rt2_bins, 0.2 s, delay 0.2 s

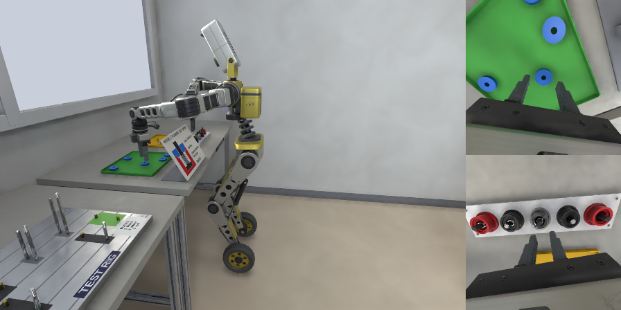R 300 -37 82, 0 0 -100, -15 99 0, 26. L 415 400 49, 0 0 -100, -70 71 0, 52. Base. Camera -151 1414 449, 12 -93 -34, -99 -13 0

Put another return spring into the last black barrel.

0 157 135 128 128 128 132 196 128 128 128 128 128 128 134 128 128 128
